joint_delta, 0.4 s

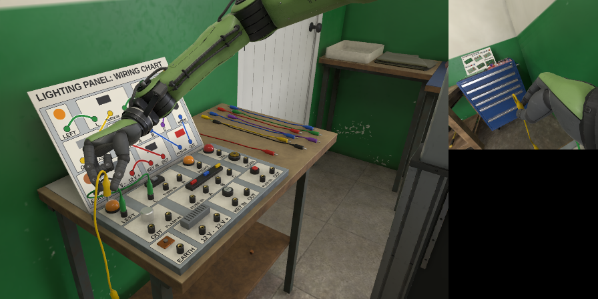R joints -28 69 72 29 125, 436 -518 988, 50 64 -58, 83 -55 11, 0, tips 15 37 124, 16 59 125, 7 45 63, -11 43 56. Torso joints 818. Camera 708 -35 1332, -69 -55 -47, -63 78 1

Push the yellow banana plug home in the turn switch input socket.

R469585481588547499t501516495i503484494m500500500r500500500
